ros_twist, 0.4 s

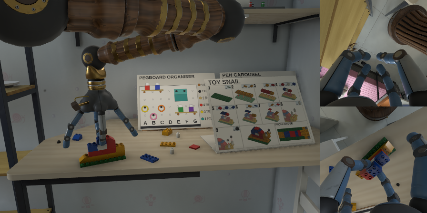R 498 -146 81, 0 0 -100, 84 54 0, 29, tips 0 -23 178, 115 0 176, 0 26 178, -124 0 174. L 387 428 295, 0 0 -100, 0 -100 0, 30, tips 0 25 178, 25 0 178, 0 -25 178, -25 0 178. Camera -227 -487 374, 96 17 -23, 17 -99 -2

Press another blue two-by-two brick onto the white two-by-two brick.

right_twist: {linear: {x: 0.012, y: 0.012, z: 0.059}, angular: {x: 0.00, y: 0.00, z: 0.07}}
right_gripper: {position: 0.048}
right_thumb: {thumb_x: 0.000, thumb_y: -0.028, thumb_z: 0.002}
right_index: {index_x: 0.050, index_y: 0.000, index_z: -0.026}
right_middle: {middle_x: 0.000, middle_y: 0.021, middle_z: 0.002}
right_ring: {ring_x: -0.035, ring_y: 0.000, ring_z: -0.026}
left_twist: {linear: {x: 0.000, y: 0.000, z: 0.000}, angular: {x: 0.00, y: 0.00, z: 0.00}}
left_gripper: {position: 0.030}
left_thumb: {thumb_x: 0.000, thumb_y: 0.000, thumb_z: 0.000}
left_index: {index_x: 0.000, index_y: 0.000, index_z: 0.000}
left_middle: {middle_x: 0.000, middle_y: 0.000, middle_z: 0.000}
left_ring: {ring_x: 0.000, ring_y: 0.000, ring_z: 0.000}
